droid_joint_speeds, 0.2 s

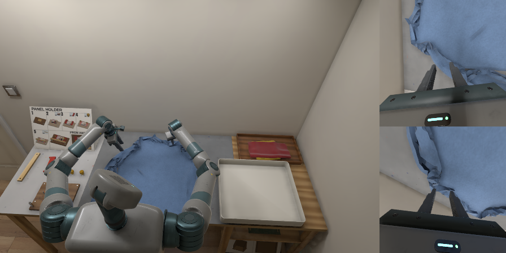R joints 63 14 -54 68 -139 84 15, 829 -115 95, 39 3 -92, -38 91 -13, 44. L joints 61 33 -50 83 -118 93 -41, 738 237 120, 19 -16 -97, -96 -22 -15, 44. Torso joints 741. Base. Camera -292 -248 1349, 71 3 -70, 5 -100 2

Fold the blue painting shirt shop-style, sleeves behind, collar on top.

[-0.03, -0.12, 0.05, -0.06, -0.14, -0.02, 0.43, 0.66, -0.13, 0.28, 0.06, 0.38, 0.23, 0.07, -0.51, 0.66, -0.002, 0.000, 0.000, 0.00]
